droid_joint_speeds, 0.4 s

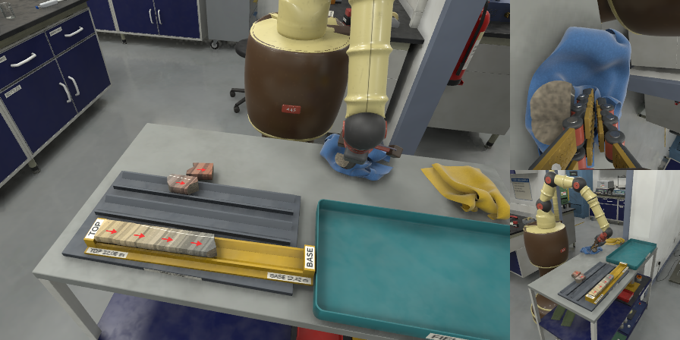R joints -15 28 60 65 21 68 103, 384 196 33, -67 17 -73, -71 17 69, 2. Torso joints 271. Base. Camera 1110 5 583, -74 -9 -67, -15 99 3

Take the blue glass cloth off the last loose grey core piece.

[-0.23, -0.14, 0.07, 0.14, -0.19, -0.10, -0.13, 1.00, 0.000, 0.000, 0.000, 0.000]
